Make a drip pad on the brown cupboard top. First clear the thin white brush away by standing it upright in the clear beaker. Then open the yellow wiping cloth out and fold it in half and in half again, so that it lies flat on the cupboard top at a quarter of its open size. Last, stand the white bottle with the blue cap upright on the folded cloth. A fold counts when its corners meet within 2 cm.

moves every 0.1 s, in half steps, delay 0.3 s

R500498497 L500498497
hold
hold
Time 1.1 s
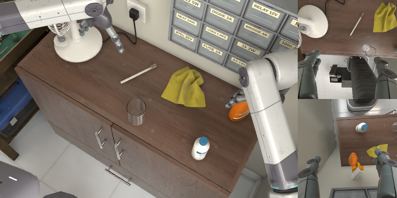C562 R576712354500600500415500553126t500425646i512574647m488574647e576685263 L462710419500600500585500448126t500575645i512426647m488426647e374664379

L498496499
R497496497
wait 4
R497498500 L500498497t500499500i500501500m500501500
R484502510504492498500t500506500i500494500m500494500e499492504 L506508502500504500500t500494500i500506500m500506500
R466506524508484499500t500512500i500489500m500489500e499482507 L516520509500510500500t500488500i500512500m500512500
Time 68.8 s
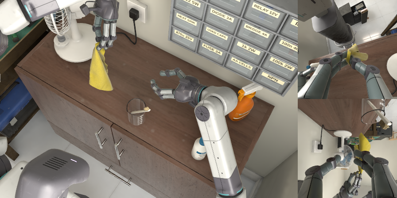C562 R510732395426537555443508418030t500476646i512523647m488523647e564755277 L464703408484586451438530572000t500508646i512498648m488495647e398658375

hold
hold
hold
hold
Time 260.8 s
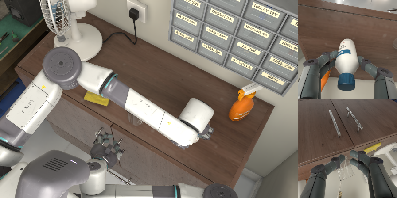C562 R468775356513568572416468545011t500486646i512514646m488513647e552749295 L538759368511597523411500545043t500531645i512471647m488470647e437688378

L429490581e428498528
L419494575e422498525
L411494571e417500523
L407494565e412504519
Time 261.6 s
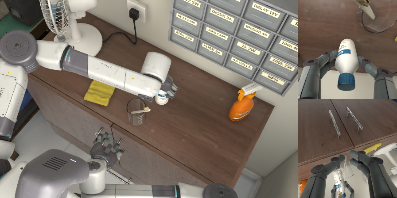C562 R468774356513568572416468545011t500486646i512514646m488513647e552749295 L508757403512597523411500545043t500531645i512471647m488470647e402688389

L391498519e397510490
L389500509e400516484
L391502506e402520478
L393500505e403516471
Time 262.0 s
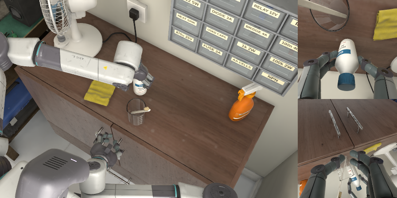C562 R468774356513568572416468545011t500486646i512514646m488513647e552749296 L486757411512597523411500545043t500531645i512471647m488470647e380689388

L400500503
L418500503
L445498502
L474498499
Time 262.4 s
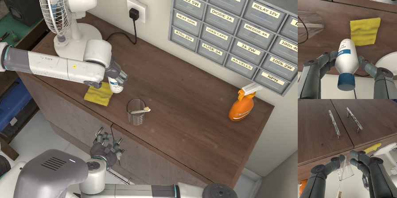C562 R468775356513568572416468545011t500486646i512514646m488513647e552749295 L463758413512597523411500545043t500531645i512471647m488470647e359693382

L493496496
L500496497
hold
hold
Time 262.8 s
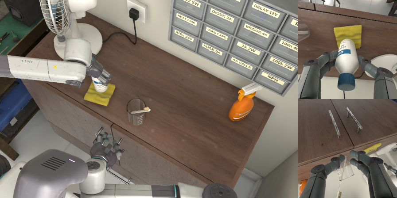C562 R468774356513568572416468545011t500486646i512514646m488513647e552749295 L453759413512597523411500545043t500531645i512471647m488470647e352696379

hold
hold
L504494495
hold
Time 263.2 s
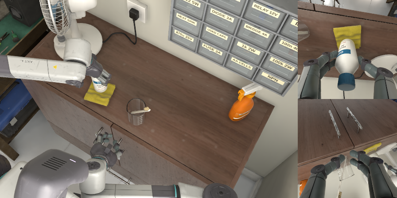C562 R468774356513568572416468545011t500486646i512514646m488513647e552749295 L453759413511597523411500545043t500531645i512471647m488470647e352696379

hold
L500496497
hold
L500504497
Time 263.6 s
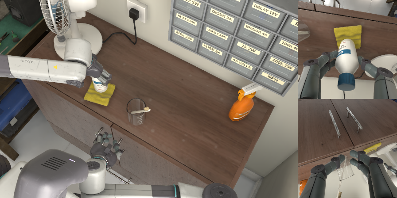C562 R468774356513568572416468545011t500486646i512514646m488513647e552749295 L453759413511597523411500545043t500531645i512471647m488470647e352695379

L498520499
L498528499
L498526499
L500520497
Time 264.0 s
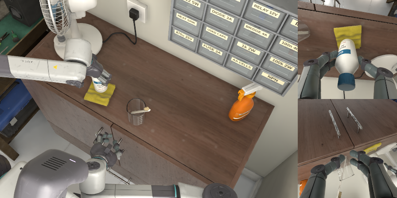C562 R468774356513568572416468545011t500486646i512514646m488513647e552749295 L453760413511597523411500545043t500531645i512471647m488470647e352696379

L500514497
L501508496
L500502497
hold
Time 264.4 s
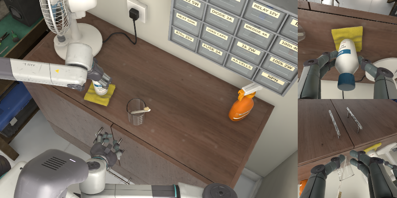C562 R468774356513568572416468545011t500486646i512514646m488513647e552749295 L453766414511597523411500545043t500531645i512471647m488470647e353698379

hold
L500498497t500491498i500507498m500507498
Lt500501500i500501500m500501500
Li500499500m500499500
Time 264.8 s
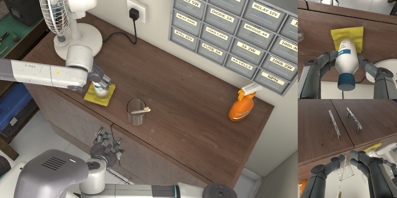C562 R468774356513568572416468545011t500486646i512514646m488513647e552749295 L453767413511597523411500545043t500531645i512471647m488470647e352698379

Lt500501500i500498500m500498500
Lt500501500i500498500m500498500
Lt500502500i500497500m500497500
Lt500509500i500491500m500492500
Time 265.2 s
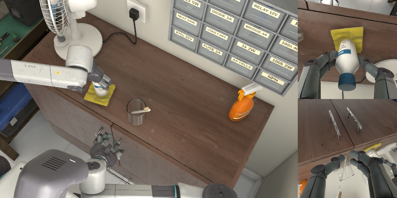C562 R468774356513568572416468545011t500486646i512514646m488513647e552749295 L453767413511597523411500545047t500533645i512470647m488468647e352698379

Lt500511500i500488500m500489500
hold
hold
hold
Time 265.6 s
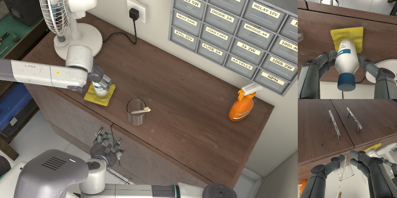C562 R468774356513568572416468545011t500486646i512514646m488513647e552749295 L453767413511597523411500545058t500538645i512464647m488463647e352698379

hold
L500484494
L498464490
L495440485e497480495
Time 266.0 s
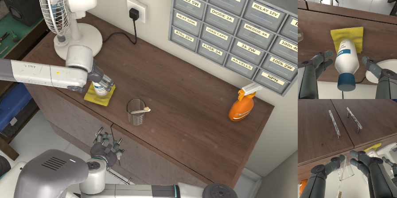C562 R468774356513568572416468545011t500486646i512514646m488513647e552749295 L453767413511597523411500545071t500544645i512457647m488456647e352698379

L491424479e494476492
L491414477e494476492
L490412475e492480493
L490410478e495476490
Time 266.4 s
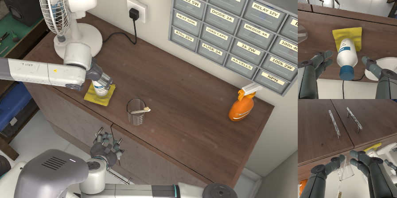C562 R468774356513568572416468545011t500486646i512514646m488513647e552749295 L452758412511597523411500545071t500545645i512457647m488456647e350695378

L490414478
L493426481
L496444483
L498462490
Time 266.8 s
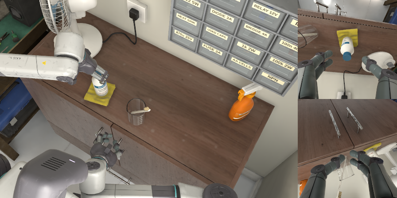C562 R468774356513568572416468545011t500486646i512514646m488513647e552749295 L450741407512597523411500545071t500545645i512457647m488456647e348691375

L500482494
hold
hold
hold
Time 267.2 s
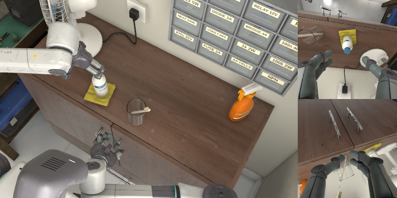C562 R468774356513568572416468545011t500486646i512514646m488513647e552749295 L449731405511597523411500545071t500545645i512457647m488456647e348689375

hold
hold
hold
hold
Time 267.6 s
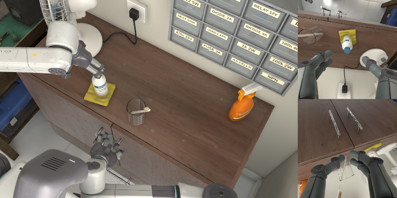C562 R468774356513568572416468545011t500486646i512514646m488513647e552749295 L449731405511597523411500545071t500545645i512457647m488456647e348689375

hold
hold
hold
hold
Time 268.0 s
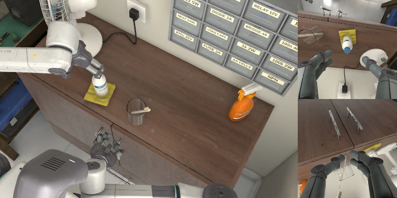C562 R468774356513568572416468545011t500486646i512514646m488513647e552749295 L449731405511597523411500545071t500545645i512457647m488456647e348689375

done
